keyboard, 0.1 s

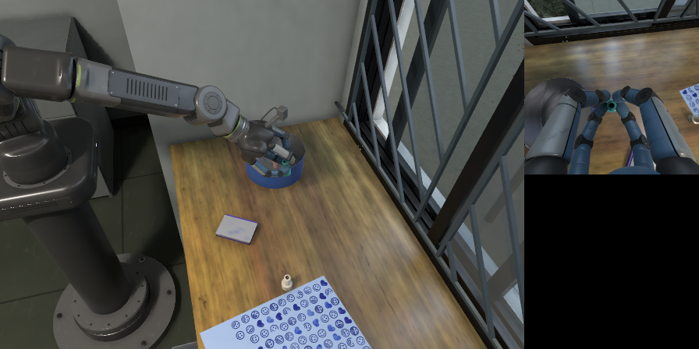R 60 641 648, 70 71 8, -42 50 -76, 14, tips 0 -14 144, 13 0 143, 3 16 145, -16 -3 145. Camera 1540, 0 73 69, 100 0 0

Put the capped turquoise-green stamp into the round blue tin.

> d4 f2 w26 x14
